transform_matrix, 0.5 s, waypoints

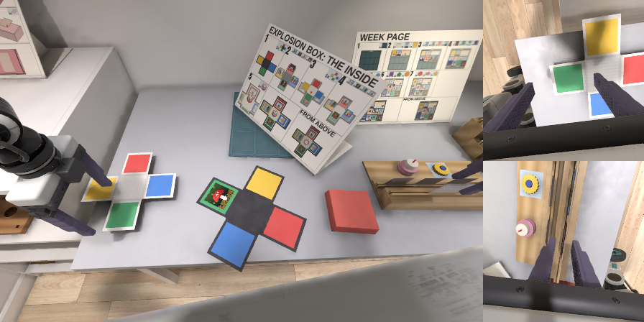R 299 -575 131, 15 -2 -99, -97 17 -15, 28. L 398 278 116, 0 0 -100, 99 -11 0, 108. Base. Head -10 54. Camera 142 -13 564, 58 -10 -81, -17 -98 0
right matrix: -0.167 -0.975 0.148 0.299 -0.986 0.166 -0.022 -0.575 -0.003 -0.149 -0.989 0.131; gripper: 0.028
left matrix: 0.113 0.994 0.000 0.398 0.994 -0.113 -0.004 0.278 -0.004 0.001 -1.000 0.116; gripper: 0.108
base: 0.000 0.000 0.000
head: -0.173 0.941

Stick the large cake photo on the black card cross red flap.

right matrix: -0.168 -0.975 0.149 0.300 -0.986 0.166 -0.023 -0.575 -0.002 -0.151 -0.989 0.126; gripper: 0.000
left matrix: 0.112 0.994 0.000 0.398 0.994 -0.112 -0.004 0.278 -0.004 0.001 -1.000 0.116
head: -0.173 0.940
